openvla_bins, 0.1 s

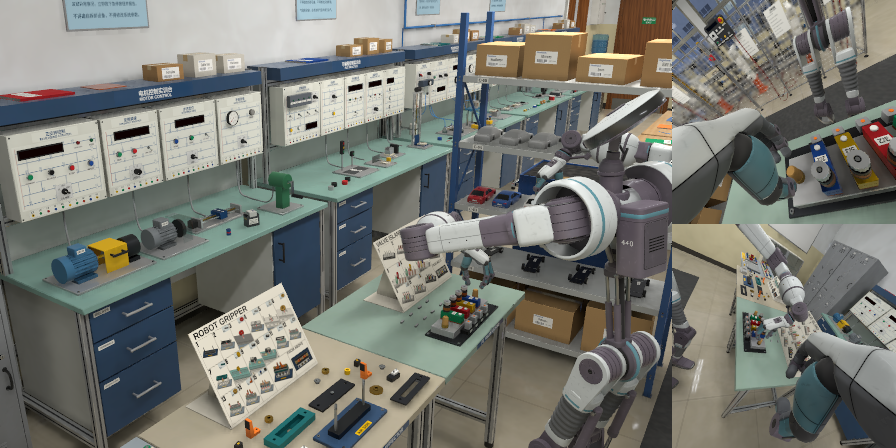R 883 -111 2634, 0 94 34, -93 12 -34, 22, tips 24 29 133, 25 88 135, 9 54 92. L 554 231 2500, 1 94 34, -93 -12 35, 35, tips 22 -30 153, 34 -86 155, 9 -86 154. Base. Camera 1169, 0 -94 -34

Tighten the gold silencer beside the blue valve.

128 128 128 128 128 128 47 128 128 128 128 128 128 128 128 128 116 120 118 129 117 124 75 128 128 128 128 128 128 128 128 128 128 128 128
